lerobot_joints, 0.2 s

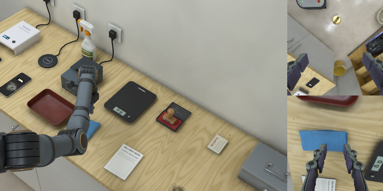R joints 32 25 63 23 -100 118, 540 -406 89, -6 4 -100, 78 -62 -7, 36. L joints -1 134 119 129 -69 22, 401 338 399, 0 0 -100, 0 100 0, 106. Torso joints 899. Camera -559 -385 1431, 65 -16 -74, -15 -99 7
{"right_j1.pos": 31.6, "right_j2.pos": 25.1, "right_j3.pos": 63.0, "right_j4.pos": 23.3, "right_j5.pos": -100.4, "right_j6.pos": 117.9, "right_grip.pos": 34, "left_j1.pos": -1.5, "left_j2.pos": 133.7, "left_j3.pos": 119.2, "left_j4.pos": 129.2, "left_j5.pos": -68.9, "left_j6.pos": 22.2, "left_grip.pos": 100, "t1.pos": 898.9}

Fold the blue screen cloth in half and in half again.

{"right_j1.pos": 38.1, "right_j2.pos": 23.8, "right_j3.pos": 45.3, "right_j4.pos": 20.0, "right_j5.pos": -89.8, "right_j6.pos": 111.0, "right_grip.pos": 34, "left_j1.pos": -1.5, "left_j2.pos": 133.7, "left_j3.pos": 119.1, "left_j4.pos": 129.2, "left_j5.pos": -68.9, "left_j6.pos": 22.2, "left_grip.pos": 100, "t1.pos": 898.9}
